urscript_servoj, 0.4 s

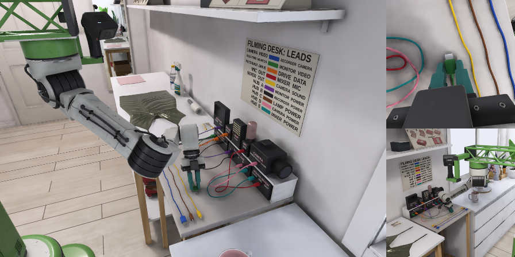R joints 58 72 -120 117 53 -98 168, 729 -116 817, -6 -42 -91, -99 15 0, 20. Torso joints 459. Base. Camera 473 -799 1492, 30 82 -48, 94 -35 -1
servoj([1.0161, 1.2545, -2.1021, 2.0462, 0.9307, -1.7077, 2.9238])
rq_move(201)
set_torso([0.459])
set_base([0.000, 0.000, 0.0000])

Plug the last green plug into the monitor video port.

servoj([1.0161, 1.2573, -2.0994, 2.0551, 0.9330, -1.7127, 2.9247])
rq_move(255)
set_base([0.000, 0.000, -0.0001])
